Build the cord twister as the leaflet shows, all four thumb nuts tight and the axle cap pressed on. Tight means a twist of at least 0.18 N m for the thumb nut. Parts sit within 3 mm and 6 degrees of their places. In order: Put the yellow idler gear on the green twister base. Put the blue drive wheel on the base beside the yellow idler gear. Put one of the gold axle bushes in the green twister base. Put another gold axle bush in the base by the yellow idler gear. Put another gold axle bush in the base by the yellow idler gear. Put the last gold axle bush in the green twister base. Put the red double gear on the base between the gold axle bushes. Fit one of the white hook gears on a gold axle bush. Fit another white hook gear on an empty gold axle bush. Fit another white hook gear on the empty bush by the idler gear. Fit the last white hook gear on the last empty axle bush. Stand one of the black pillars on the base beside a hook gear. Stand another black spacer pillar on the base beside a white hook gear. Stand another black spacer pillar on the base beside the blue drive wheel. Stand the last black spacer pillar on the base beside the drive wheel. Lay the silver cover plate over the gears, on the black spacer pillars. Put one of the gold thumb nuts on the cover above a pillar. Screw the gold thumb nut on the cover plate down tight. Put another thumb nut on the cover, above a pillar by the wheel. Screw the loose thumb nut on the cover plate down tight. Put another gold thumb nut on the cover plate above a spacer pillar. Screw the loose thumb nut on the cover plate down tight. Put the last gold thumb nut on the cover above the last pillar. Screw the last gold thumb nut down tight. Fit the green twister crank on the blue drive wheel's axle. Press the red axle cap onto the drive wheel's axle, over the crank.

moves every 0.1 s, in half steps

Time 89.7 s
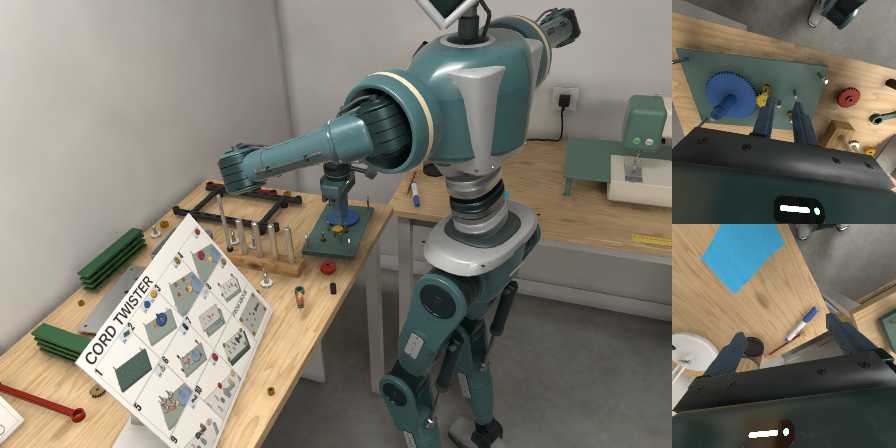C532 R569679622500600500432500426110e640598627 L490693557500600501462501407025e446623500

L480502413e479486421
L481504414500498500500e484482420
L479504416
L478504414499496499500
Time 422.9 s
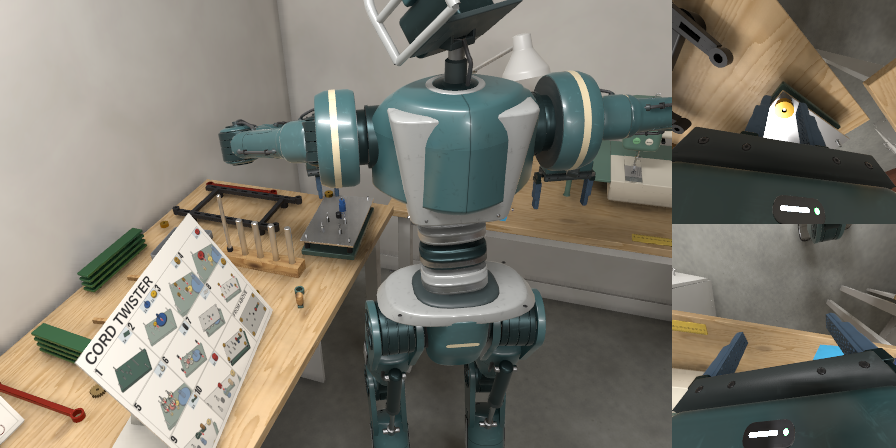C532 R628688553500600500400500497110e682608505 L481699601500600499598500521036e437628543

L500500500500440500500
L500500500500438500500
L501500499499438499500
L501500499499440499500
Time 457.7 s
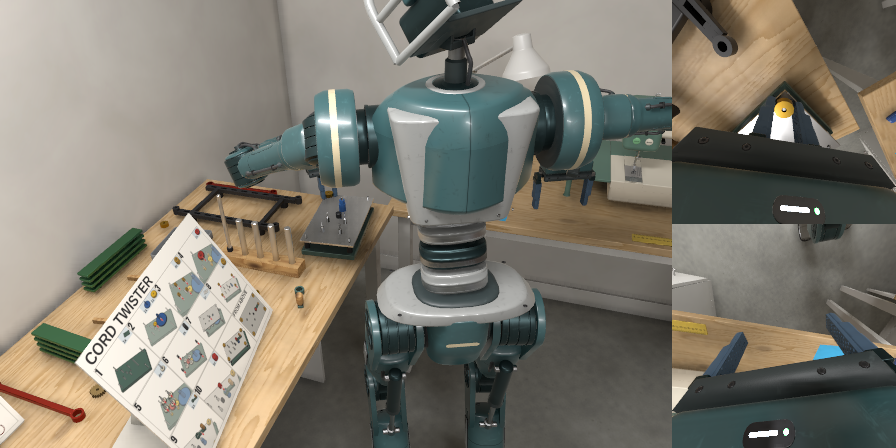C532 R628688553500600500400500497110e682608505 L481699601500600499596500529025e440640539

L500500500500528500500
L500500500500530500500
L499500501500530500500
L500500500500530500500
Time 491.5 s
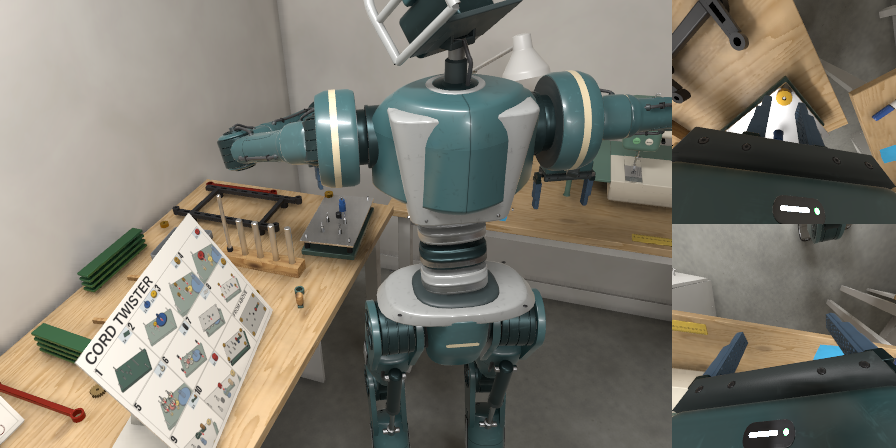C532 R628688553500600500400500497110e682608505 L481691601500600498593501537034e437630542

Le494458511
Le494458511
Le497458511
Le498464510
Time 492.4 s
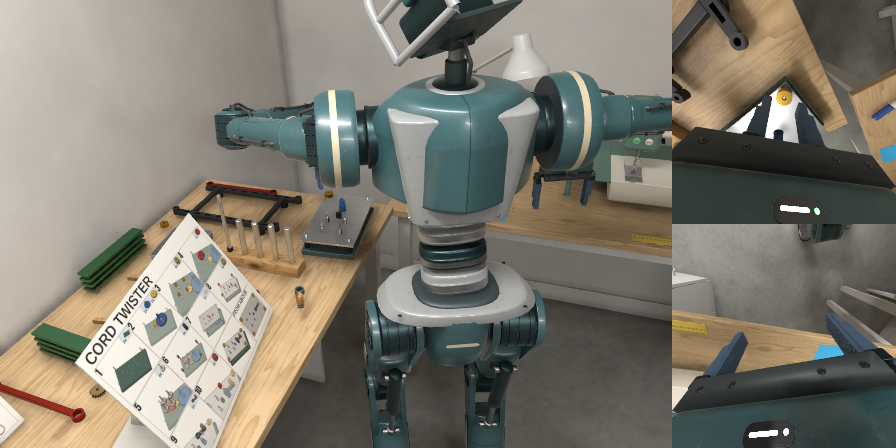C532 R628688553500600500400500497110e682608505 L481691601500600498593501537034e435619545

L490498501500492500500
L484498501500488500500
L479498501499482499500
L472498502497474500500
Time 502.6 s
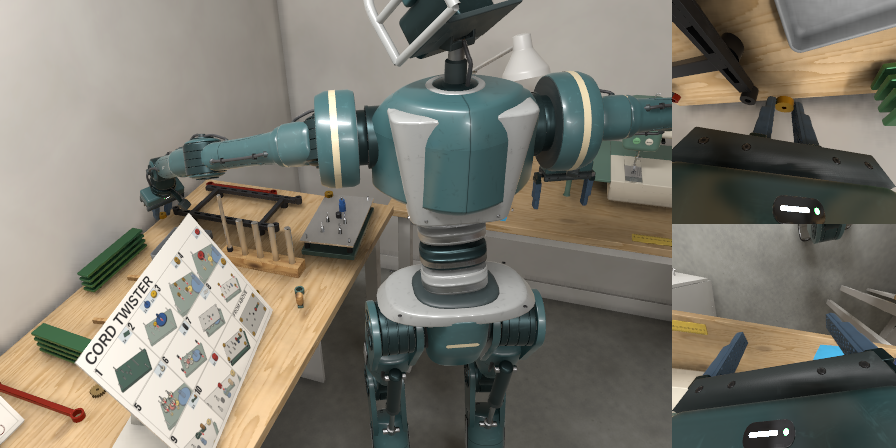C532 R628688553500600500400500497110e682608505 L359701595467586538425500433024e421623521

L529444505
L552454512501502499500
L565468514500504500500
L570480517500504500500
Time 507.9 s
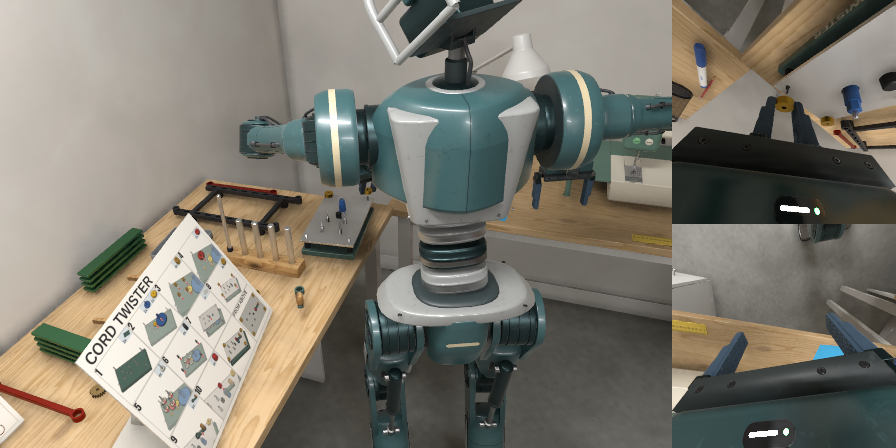C532 R628688553500600500400500497110e682608506 L510693595486587548405501470024e446629551

L500506500
L499506499
L499506499
L500506500
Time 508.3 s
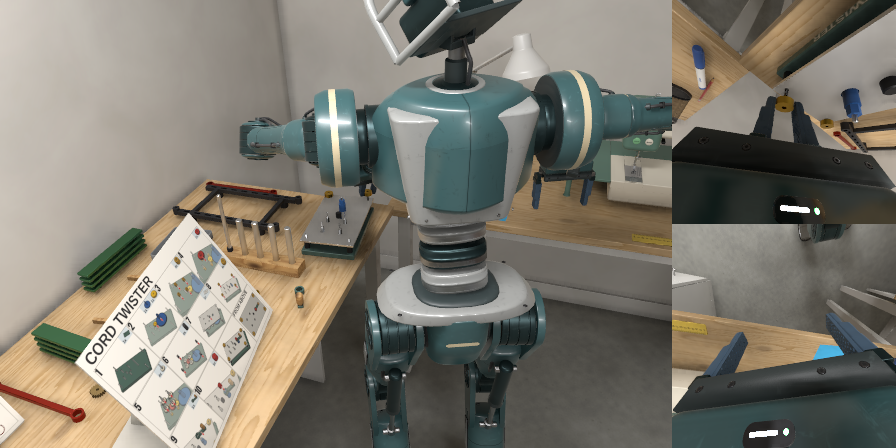C532 R628688553500600500400500497110e682608506 L510694595486587548404501470024e446630551

L500504500
L500502500
L500504500
hold
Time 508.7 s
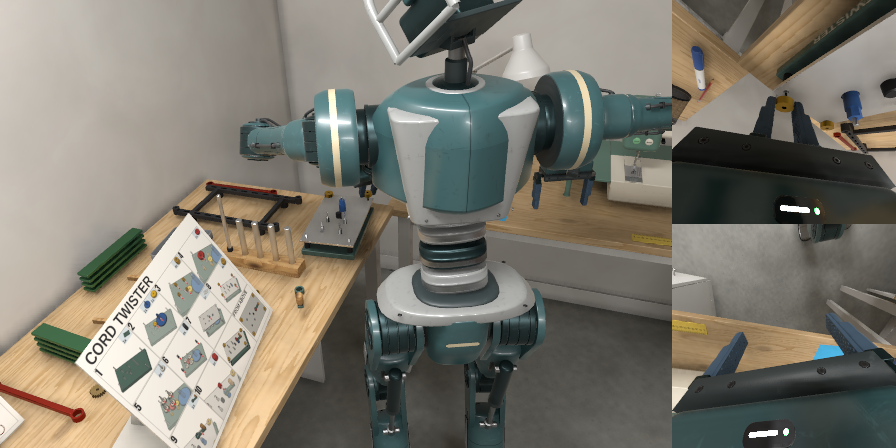C532 R628688553500600500400500497110e682608506 L510695595486587548405501470024e446630550

L500504500
L500506500
L500508500
L500506500
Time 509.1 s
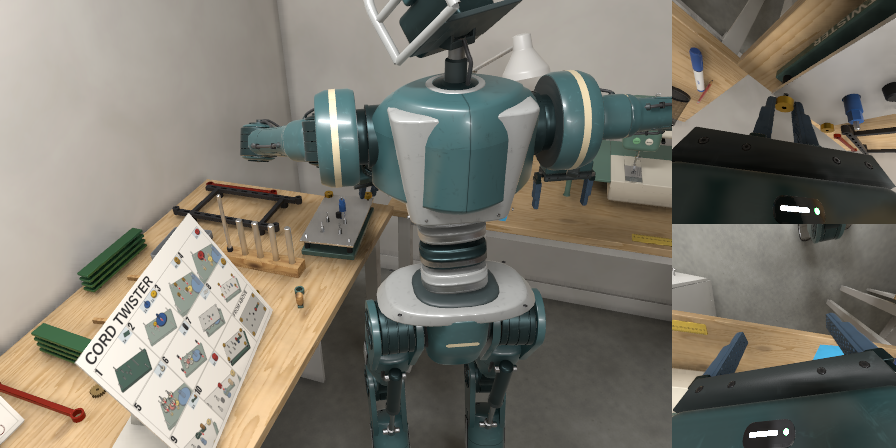C532 R628688553500600500400500497110e682608506 L510696595486587548405501470024e447631550

L500506500
L500506500
L500500500
hold
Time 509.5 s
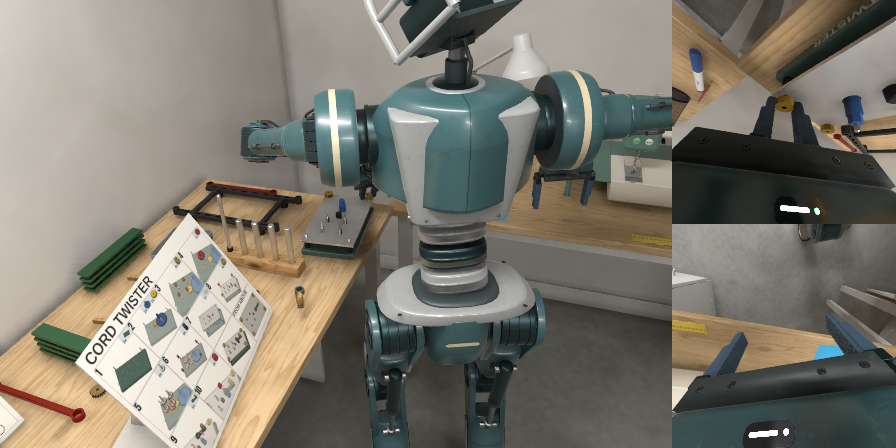C532 R628688553500600500400500497110e682608506 L510697595486587548404501470024e447631550

hold
hold
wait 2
L500500500500500500514
L500500500500500500510
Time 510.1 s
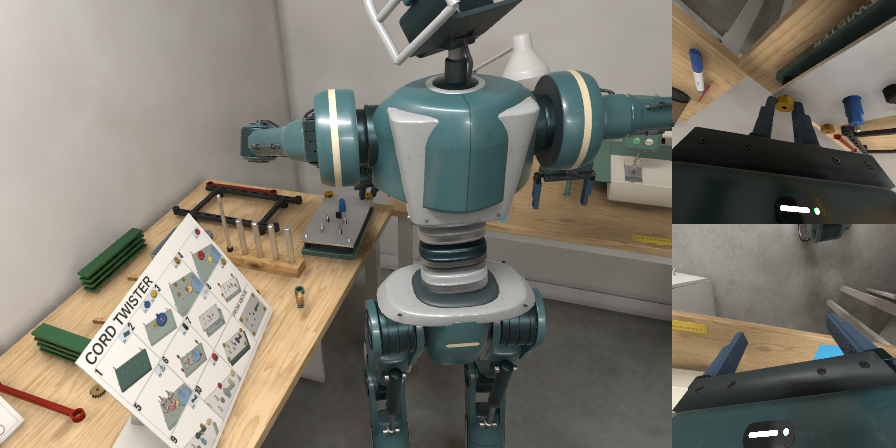C532 R628688553500600500400500497110e682608506 L510697595486587548404501470029e447631550

hold
hold
hold
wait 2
L500500500500496500500
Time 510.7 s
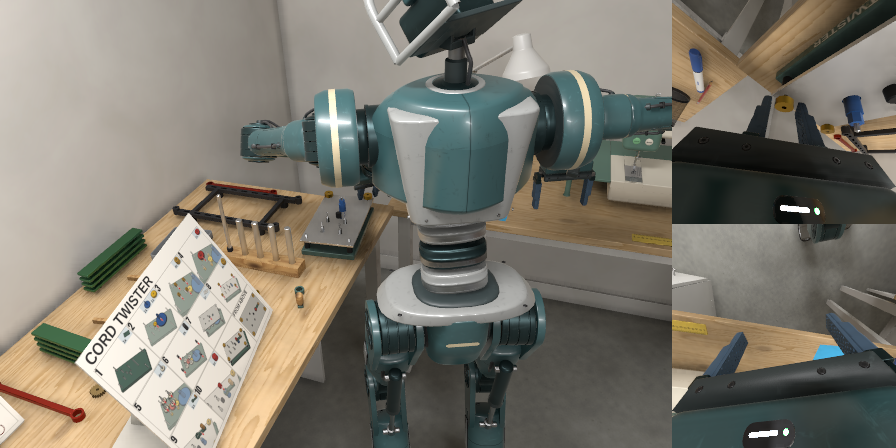C532 R628688553500600500400500497110e682608506 L510697595486587548404501470034e447631550

L500500500496490498500
L500502497492484497500
L499502499492480497500
L499502499490478495500
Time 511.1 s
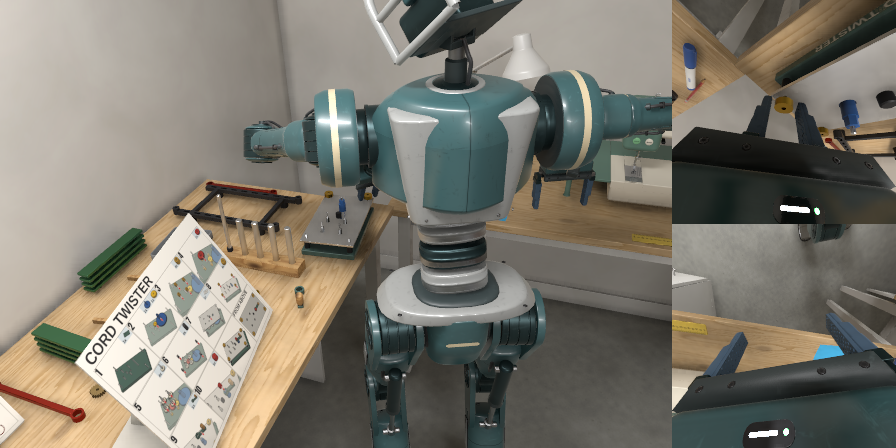C532 R628688553500600500400500497110e682608506 L509697595482589542408501460034e449632551

L500500500489476494500
L500502500489476494500
L500502500489474494500
L499502499489472491500
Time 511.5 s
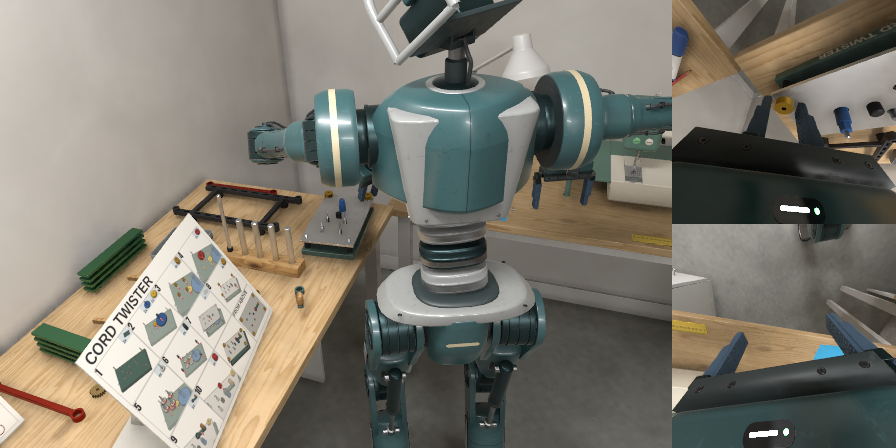C532 R628688553500600500400500497110e682608506 L509697595480593531418501443034e451633552

L500502497488472490500
L499500499489472491500e506500503
L500500500491470490500e503500503
L500502500491470490500
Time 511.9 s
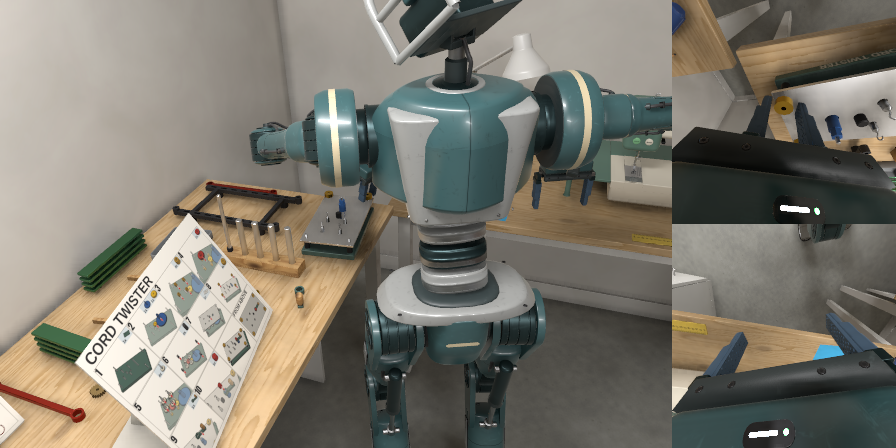C532 R628688553500600500400500497110e682608506 L509698595482597518433501426034e452634552

L501502499489470488500
L501500499491472487500
L501502499493472487500
L500502500495474488500
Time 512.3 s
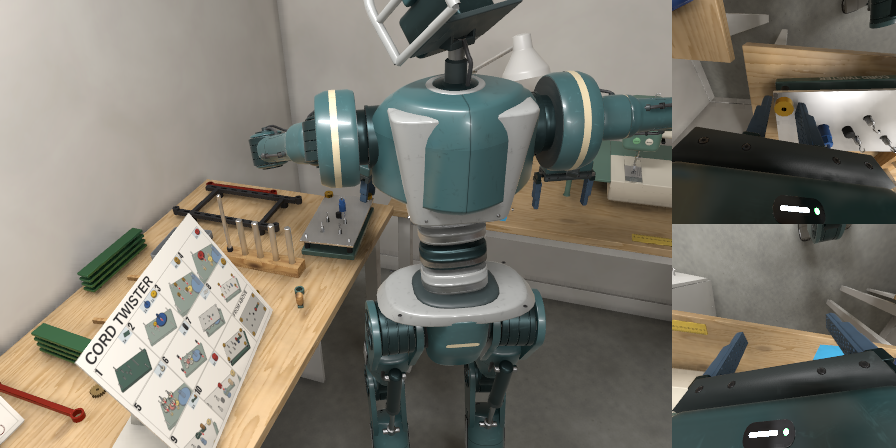C532 R628688553500600500400500497110e682608505 L509698594488599508451501413034e452636551

L500500500495476488500
L501500499495476488500
L501502499496478490500
L500502500498482491500
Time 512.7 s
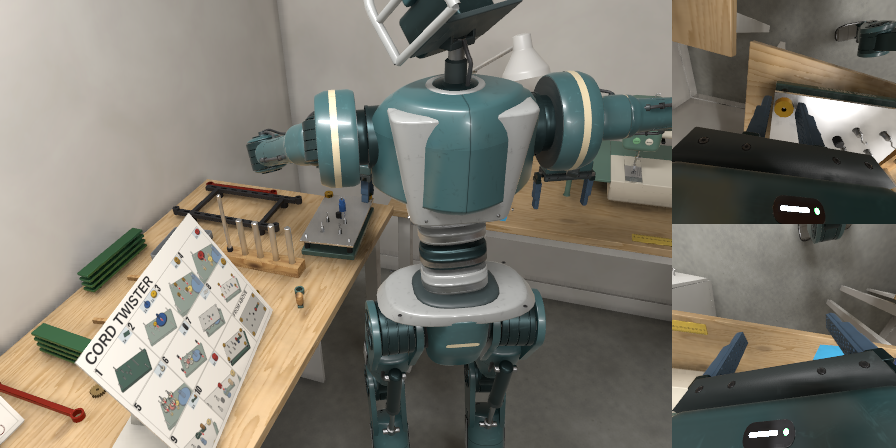C532 R628688553500600500400500497110e682608505 L509698594495600503468501405034e450638550

L500502500498484491500
L500502500497488494500
hold
hold
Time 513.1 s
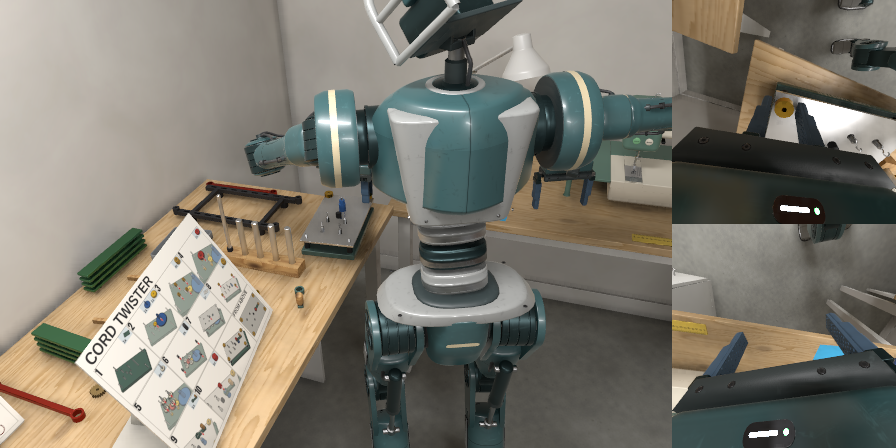C532 R628688553500600500400500497110e682608505 L509698594499600501476501403034e450639548

hold
hold
L500498500500500500496
hold
L500500500500500500496
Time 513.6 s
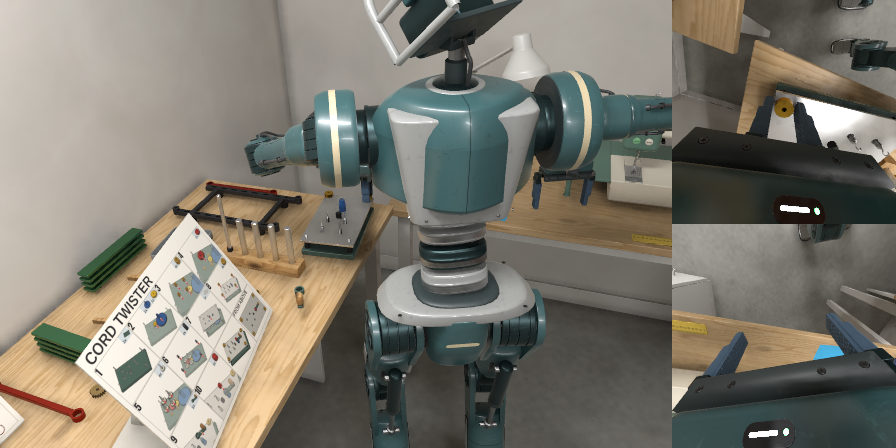C532 R628688553500600500400500497110e682608505 L509698594499600501476501403026e450639549

hold
L500500500500500500496
hold
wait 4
L500500500500506500500
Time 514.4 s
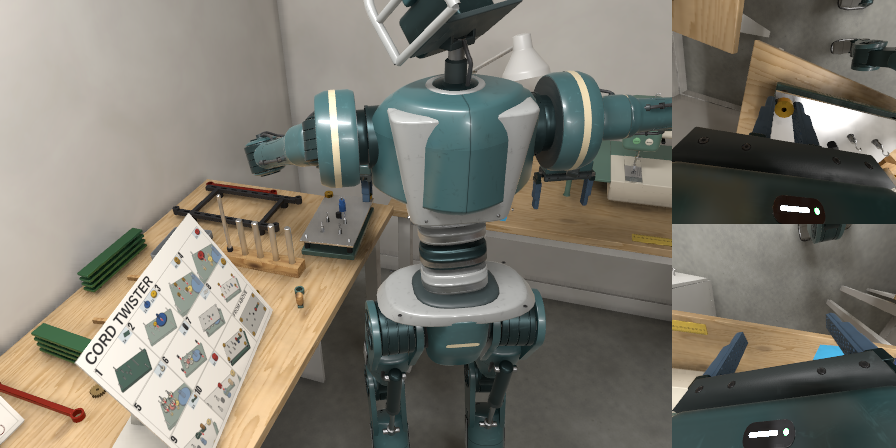C532 R628688553500600500400500497110e682608505 L509698594499600501476501403025e450639549

L500500500500526500500
L500500500500550500500e497486506
L500500500500576500500e495480507
L500500500500592500500e497482506
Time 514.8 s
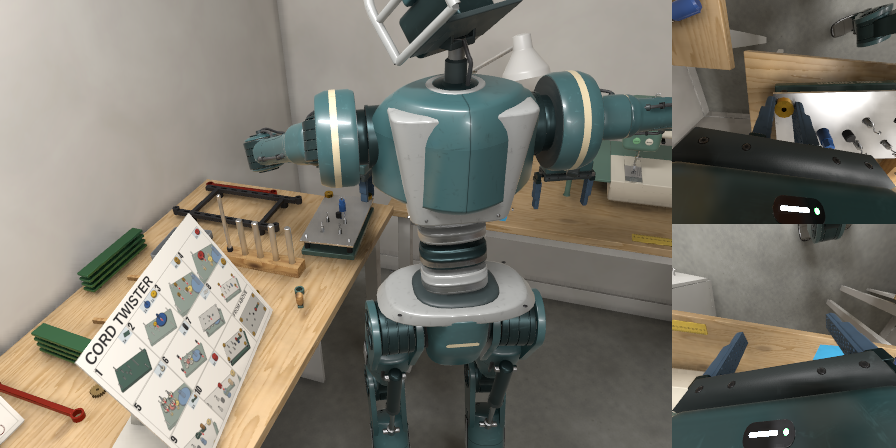C532 R628688553500600500400500497110e682608505 L509698594500600501442501418025e449636549

L500502500500600500500e497484506
L500502500500604500500e497484506
L500502500500602500500e497486506
L500502500500602500500e497486506
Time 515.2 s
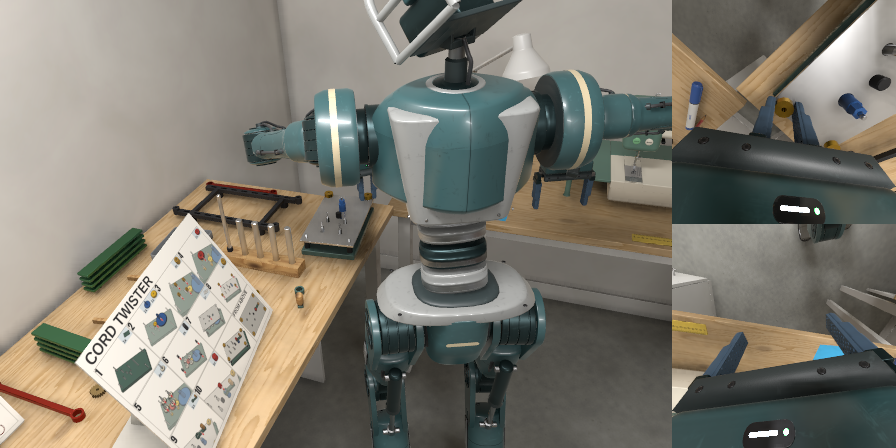C532 R628688553500600500400500497110e682608506 L510698594501600501402501482025e449633551

L499502499501602501500e497486506
L497500500501600501500e498486504
L497500500499602501500e500486506
L499500499499602501500e501486507
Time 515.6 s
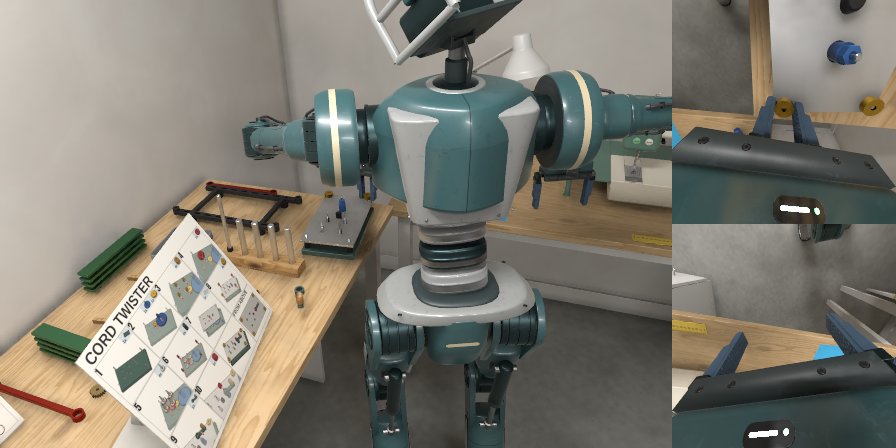C532 R628688553500600500400500497110e682608505 L510698594501600501417501556025e448629552

L499500499501602501500e500486506
L499500499501602501500e501486504
L499500499499600501500e503486506
L499500501499600501500
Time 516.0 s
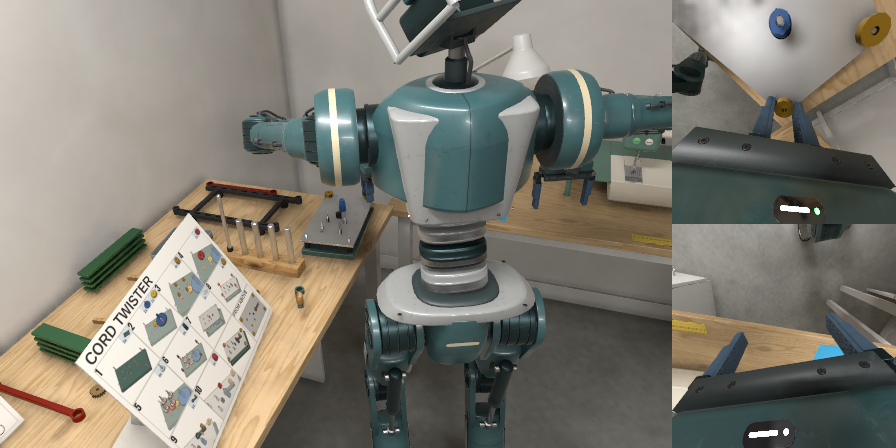C532 R628688553500600500400500497110e682608506 L510698593501600500480500598025e448626553

L500500500501602501500
L500500500501602501500
L500498500500604500500
L500498500500602500500e501484507
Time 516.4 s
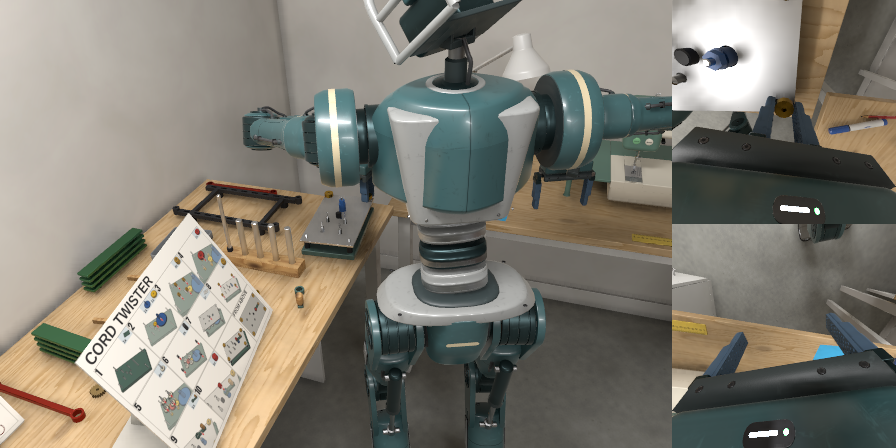C532 R628688553500600500400500497110e682608506 L509698593501600499555500584025e448624554

L499498501501602501500e502482509
L499500501501602501506e503488506
L499500501500604500500e503490503
L499500501500598500500e503490503
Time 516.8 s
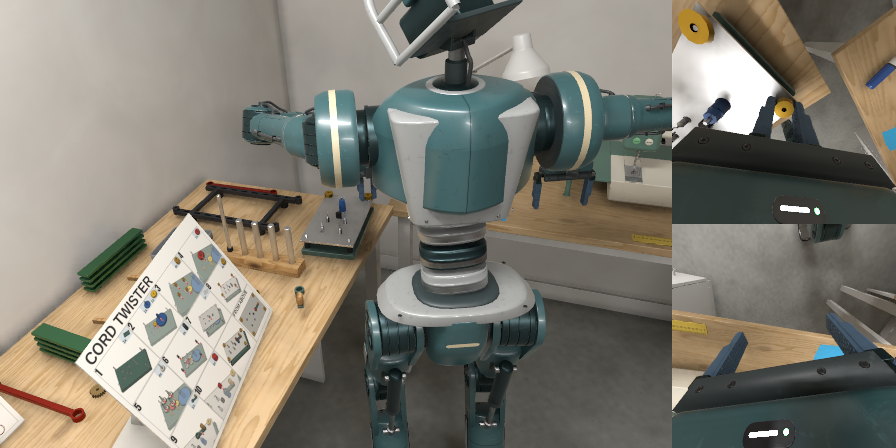C532 R628688553500600500400500497110e682608505 L509698593500600499598500521025e449621555

L500500500501580501500
L499500501501560501500
L501500501500532500500
hold
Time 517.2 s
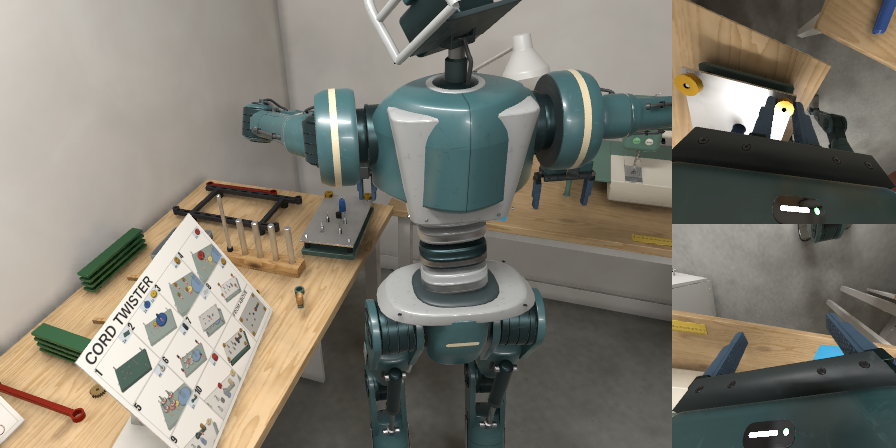C532 R628688553500600500400500497110e682608506 L509698594499600500597501476025e449620555

hold
L500500500500500500515
L500500500500500500508
hold
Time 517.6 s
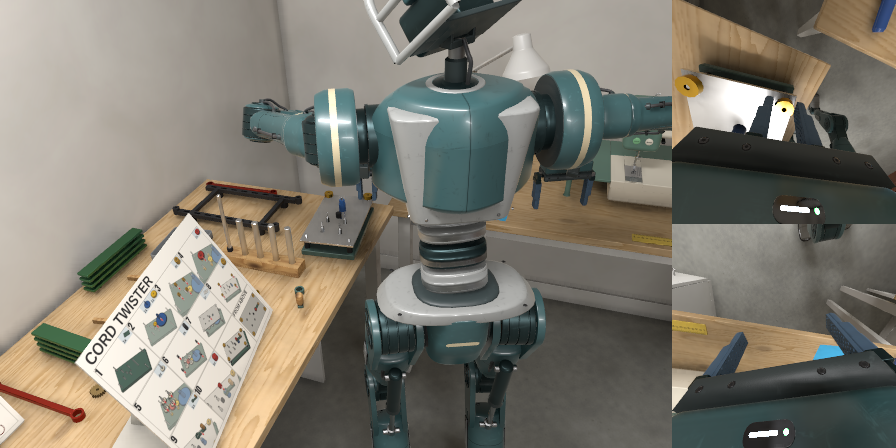C532 R628688553500600500400500497110e682608506 L509698594499600500597501475033e449620555

hold
L500500500
hold
L500500500500494500500
L500500500500474500500
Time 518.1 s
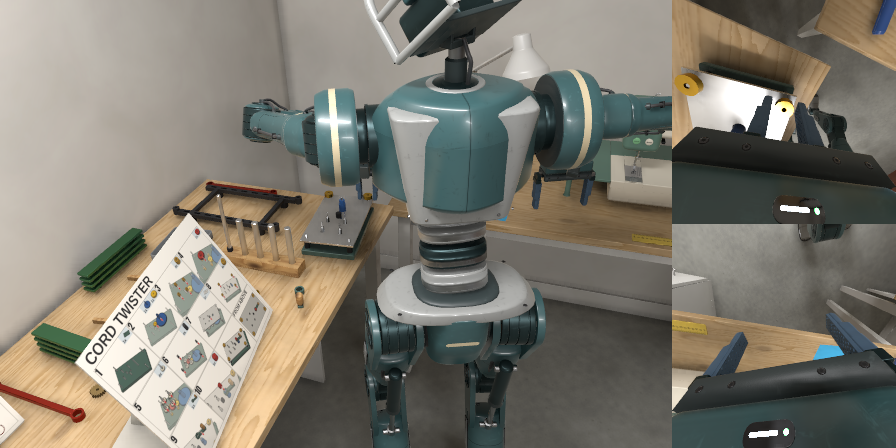C532 R628688553500600500400500497110e682608506 L509698594499600500598501480033e449620555

L500500500500450500500
L499500501500424500500
L499500501500406500500e499506499
L500500500500400500500e499506499
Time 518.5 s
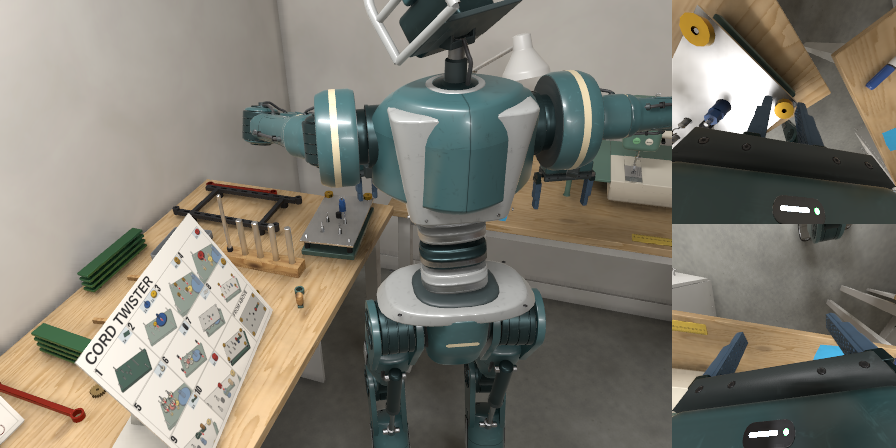C532 R628688553500600500400500497110e682608506 L509698594500600500592501539033e449622555

L500500500500398500500e499508496
L499500499500396500500e499510496
L499500499500398500500e499510496
L501500499500400500500e499512496
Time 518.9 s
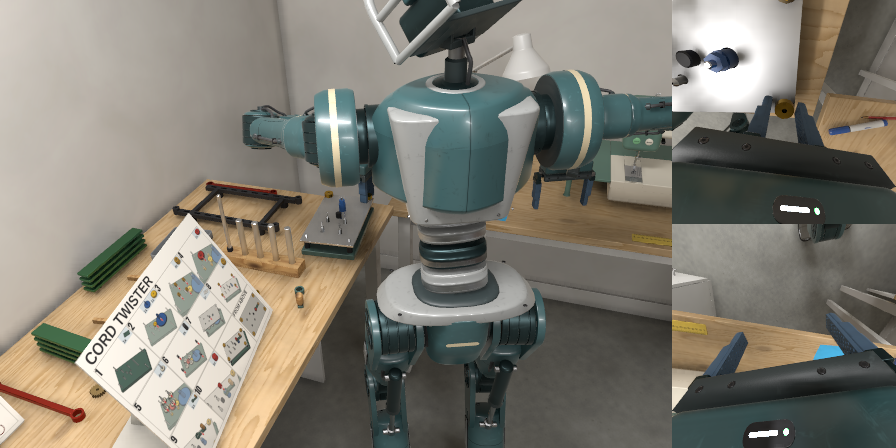C532 R628688553500600500400500497110e682608506 L509698593500600499538501592033e448624554

L501500501500398500500e499512496
L500500500500396500500e499512496
L500500500500400500500e499512496
L500500500501400499500e499512496
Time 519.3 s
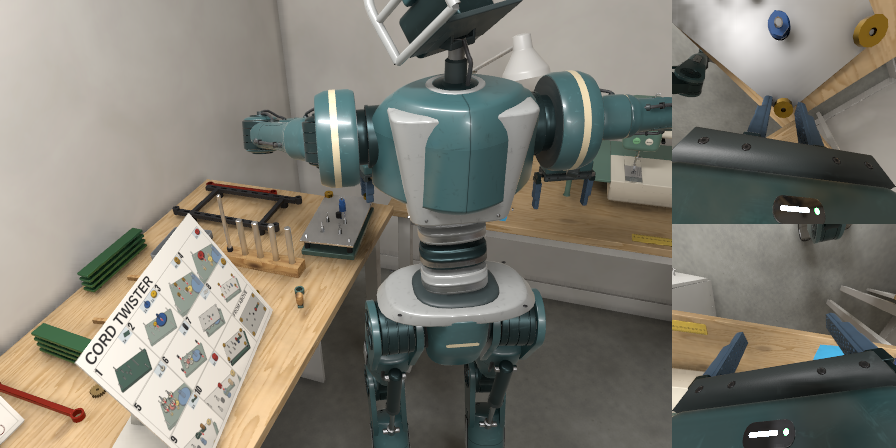C532 R628688553500600500400500497110e682608505 L510698594501600500462500592033e448627553

L500500500501398499500e500512494
L500500500499398499500e500512494
L501500501499398499500
L501500499500398500500
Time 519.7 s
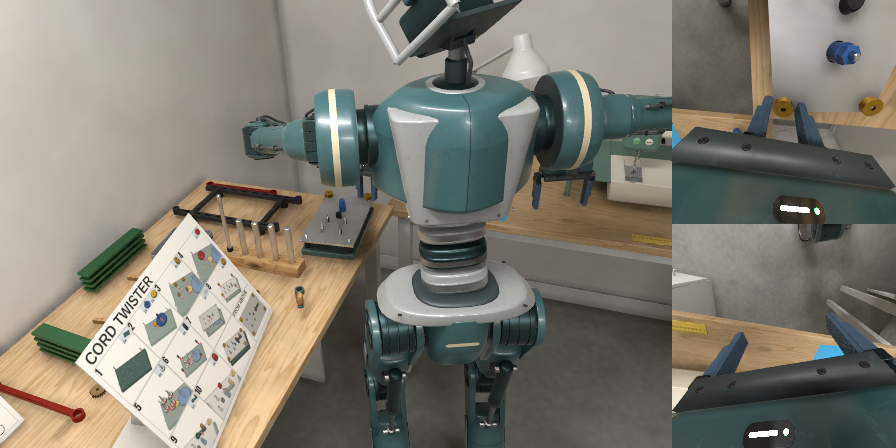C532 R628688553500600500400500497110e682608506 L510698594501600501408501539033e448630552

L500500500500398500500
L500502500500398500500
L500502500500398500500e502510496
L501500499500398500500
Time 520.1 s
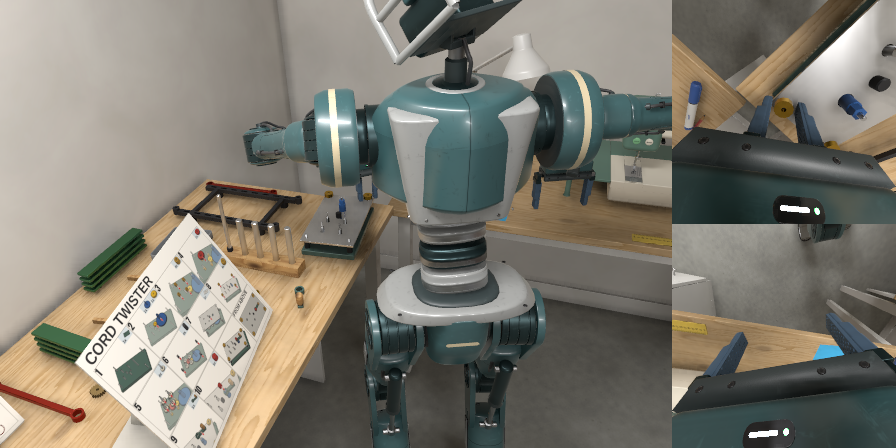C532 R628688553500600500400500497110e682608506 L510698594500600501407501462033e449633551

L500500500501398499500
L500500500501398499500
L500500500500402500500
L500500500500422500500e503508497
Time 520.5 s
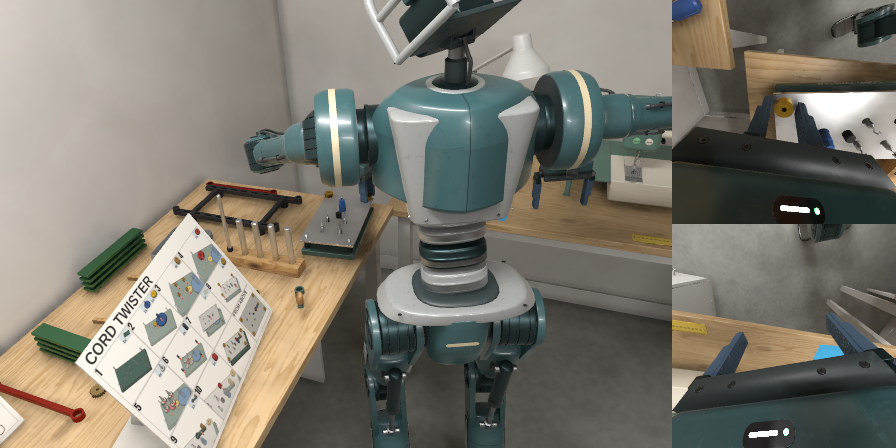C532 R628688553500600500400500497110e682608506 L510698594499600501457501410033e449637549

L500500500500442500500
L500500500500468500500
hold
hold
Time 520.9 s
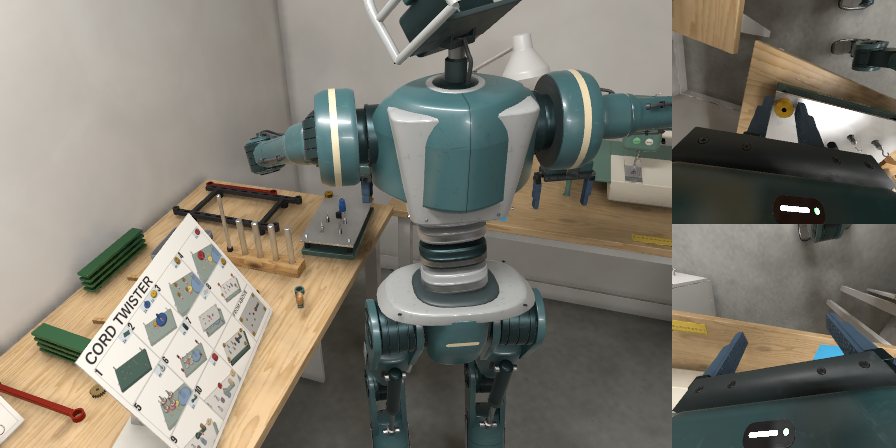C532 R628688553500600500400500497110e682608506 L509698594499600501476501403033e450638549

L500500500500502500496
hold
L500500500500500500496
hold
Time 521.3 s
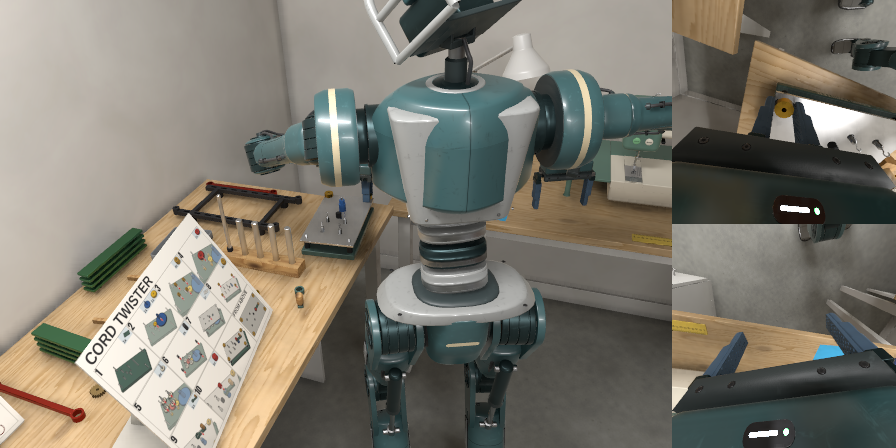C532 R628688553500600500400500497110e682608506 L509698594499600501476501403026e450638549

L500500500500500500496
hold
hold
hold
L500500500500500500496
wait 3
L499500501500506500500
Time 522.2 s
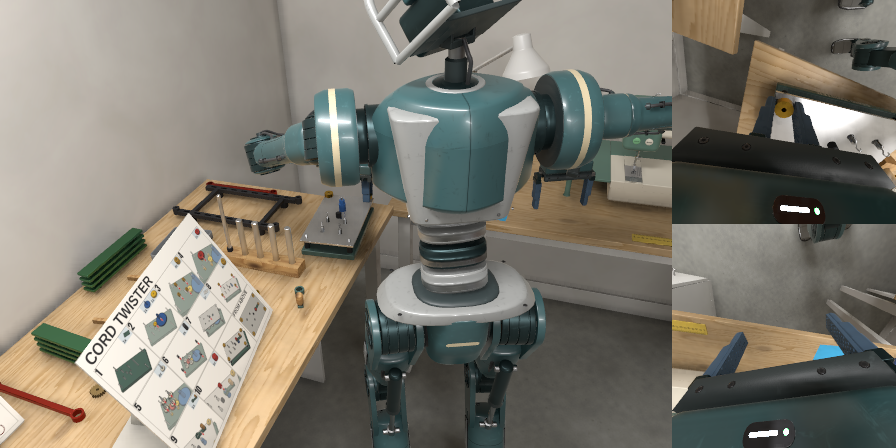C532 R628688553500600500400500497110e682608506 L509698594499600501475501403025e450638549

L499502501500526500500
L499502501500550500500
L499500501500574500500
L500500500500594500500
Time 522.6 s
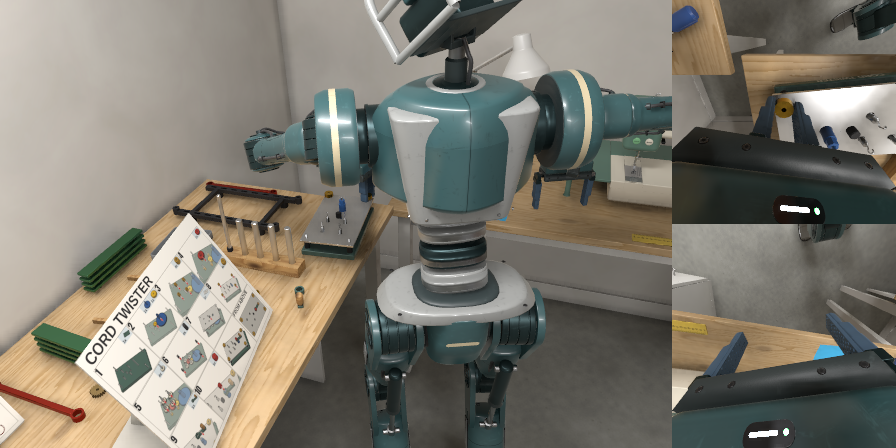C532 R628688553500600500400500497110e682608506 L510698594500600501436501423025e449636549

L500500500500602500500e495480510
L499500501500602500500e495478510
L500500500500602500500e498482507
L500500500501604501500e500484506
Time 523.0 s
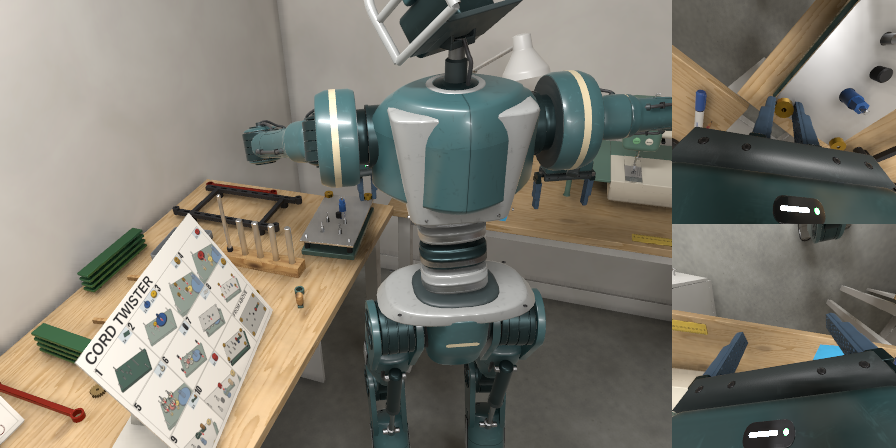C532 R628688553500600500400500497110e682608505 L510698594501600501400501491025e449632551

L500500500501602501500e500484506
L500500500500602500500e500486506
L500500500499602501500e501486507
L500500500500602503500e501486507
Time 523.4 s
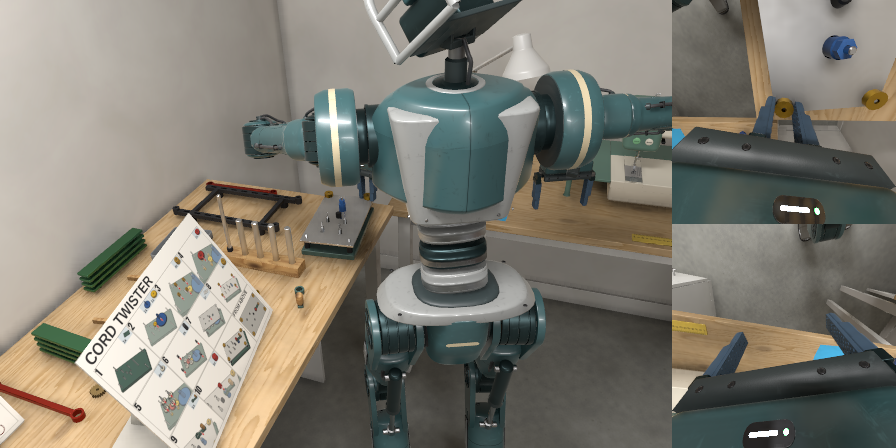C532 R628688553500600500400500497110e682608506 L510698594501600500423501563025e448629552

L500500500500604500500e500486506
L500500500500602500500e500486506
L500500500501602501500
L500500500500604500500
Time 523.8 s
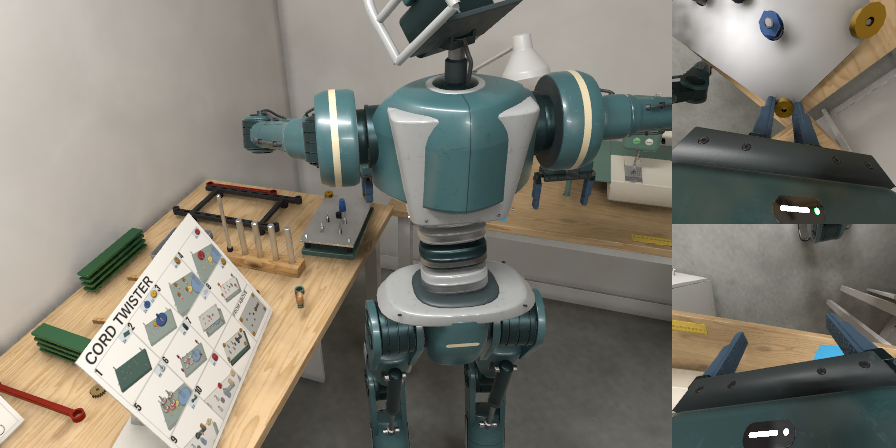C532 R628688553500600500400500497110e682608505 L510698593501600500490500599025e448626553

L499500501500604500500
L499498501501602501500
L500498500501602501500e503484506
L500498500500600500500e503482506
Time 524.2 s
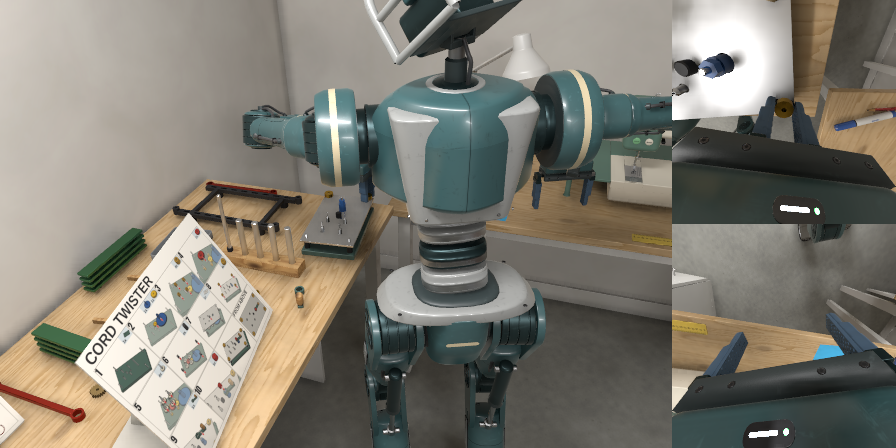C532 R628688553500600500400500497110e682608506 L509699593500600499563501578025e449624554

L500500500500602500500e503486506
L499500501501604501500
L499500501501602501500
L499500501500598500500
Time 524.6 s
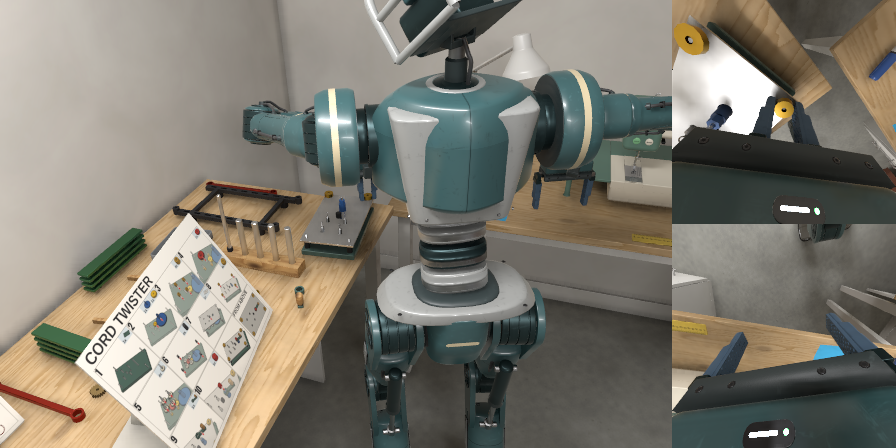C532 R628688553500600500400500497110e682608506 L509699594499600500599501511025e449621555

L499500501500580500500
L499498501501558501500
L499498501501530501500
hold
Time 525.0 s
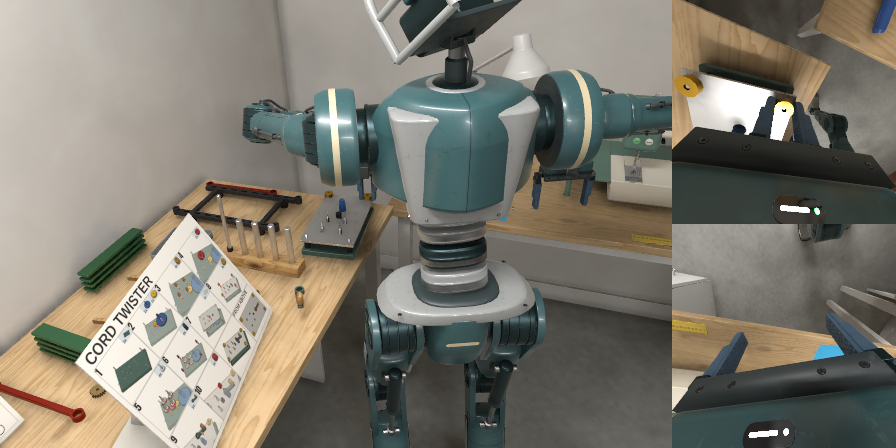C532 R628688553500600500400500497110e682608506 L509699594499600500597501476025e449621555

hold
L499498501500500500514
L499498501500500500508
L500500500
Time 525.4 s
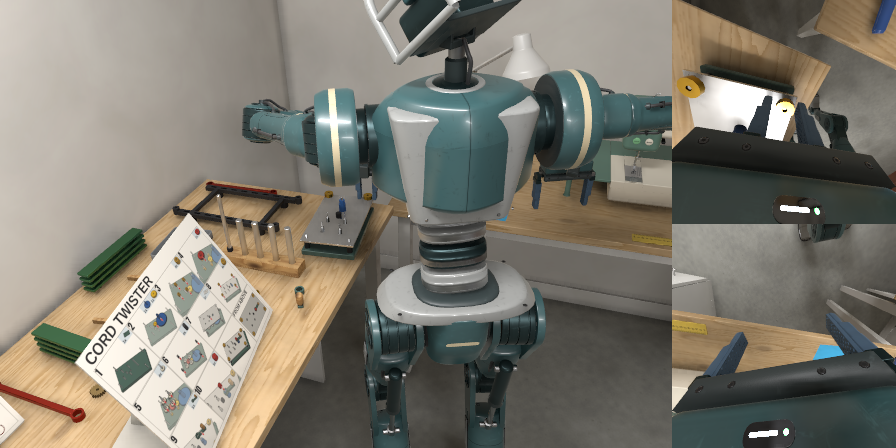C532 R628688553500600500400500497110e682608506 L509698594499600500597501475033e449621555

hold
hold
hold
L500500500500494500500
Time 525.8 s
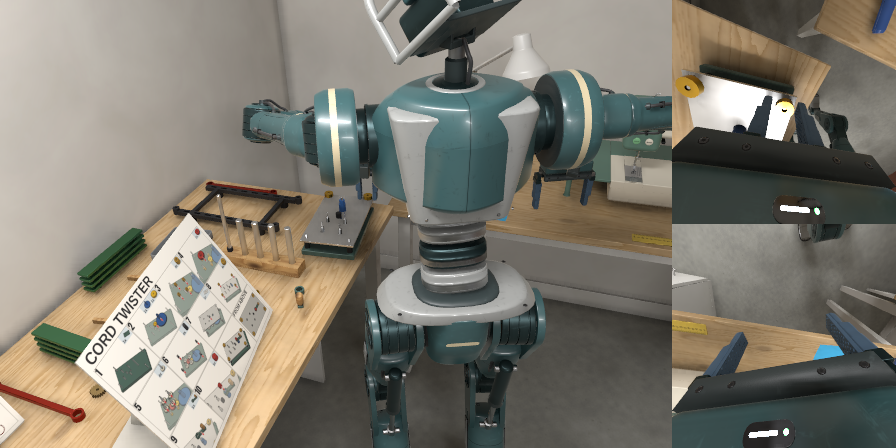C532 R628688553500600500400500497110e682608506 L509698594499600500597501476033e449621555

L500500500500474500500
L500500500500450500500e501498501
L500500500500426500500
L500500500500408500500
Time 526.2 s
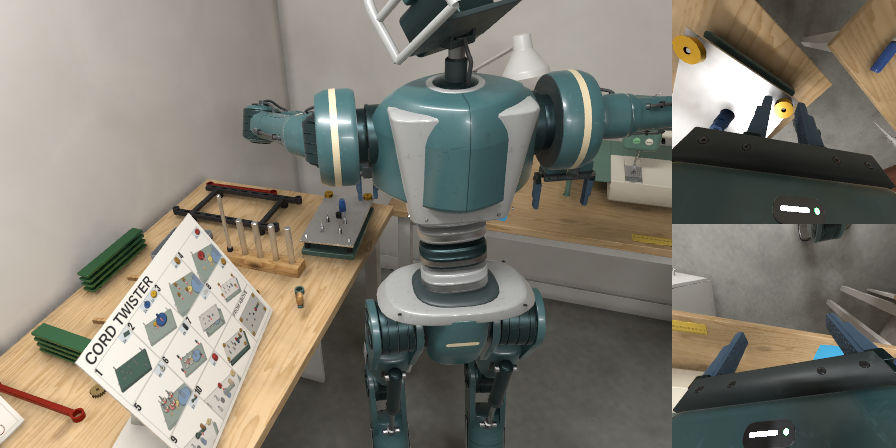C532 R628688553500600500400500497110e682608506 L509698594499600500598501521033e449621555

L499500499500400500500
L500500500500398500500
L501500499500396500500e499508499
L501500499500398500500e499506499
